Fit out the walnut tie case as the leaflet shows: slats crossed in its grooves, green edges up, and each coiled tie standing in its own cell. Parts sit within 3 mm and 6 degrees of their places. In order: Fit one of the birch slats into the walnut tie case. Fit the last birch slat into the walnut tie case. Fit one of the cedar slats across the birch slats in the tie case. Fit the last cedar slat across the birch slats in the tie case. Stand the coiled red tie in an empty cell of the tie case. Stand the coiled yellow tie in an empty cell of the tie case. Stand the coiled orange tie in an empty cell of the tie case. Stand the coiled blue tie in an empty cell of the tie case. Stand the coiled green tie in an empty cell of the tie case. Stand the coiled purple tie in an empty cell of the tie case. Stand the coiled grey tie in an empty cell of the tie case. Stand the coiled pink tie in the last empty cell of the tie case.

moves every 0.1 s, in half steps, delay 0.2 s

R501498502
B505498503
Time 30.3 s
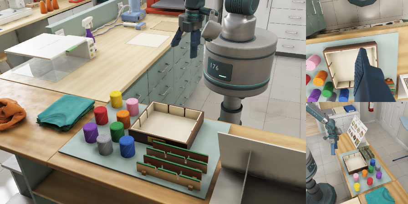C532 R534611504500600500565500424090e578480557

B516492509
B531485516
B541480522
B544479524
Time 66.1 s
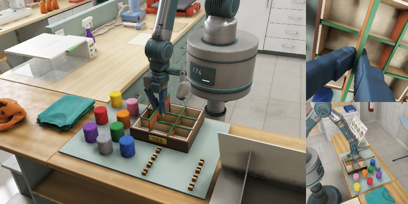C532 R502656477500600500591500459004e530509514

R501506502
R501514502
R501522504
R501528502
R500538502
R500544502
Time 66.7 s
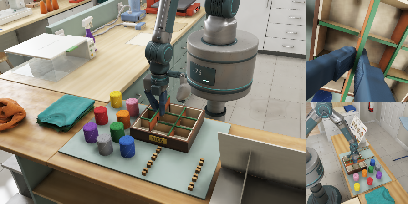C532 R502660477500600500591500459004e528512512

R500536502
R500522502
R500508502
R501502502
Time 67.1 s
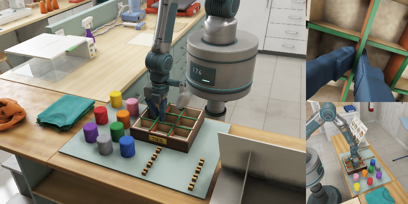C532 R501669477500600501591500459004e525518508

R501500502500500500500
hold
R500500502500500500514
R500500502500500500506
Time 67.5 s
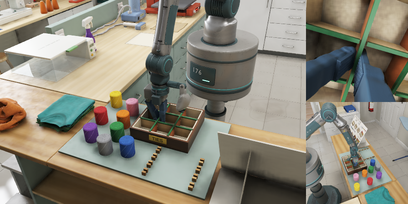C532 R501669477500600500591500459004e525518508

hold
hold
hold
hold
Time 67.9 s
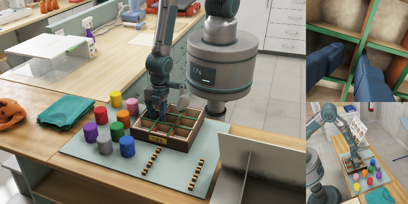C532 R501670477500600500591500459012e525518508

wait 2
R503484503
R505464503500500500540
R497434503500500500540
R482416506500500500540
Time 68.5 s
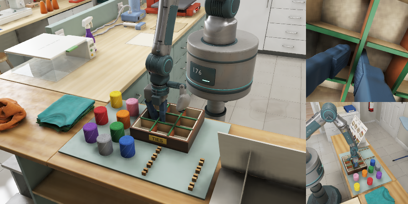C532 R502668477500600500591500459012e526515509

R452422511500500500540
R420440515500500500531
R401468517
R395486517
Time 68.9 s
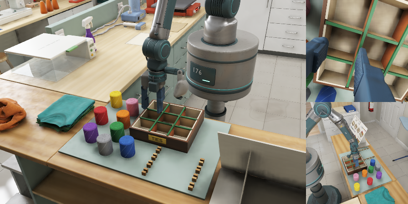C532 R495652478500600500591500459056e526507518

R397496518
R397500518
R397500516
R400502514
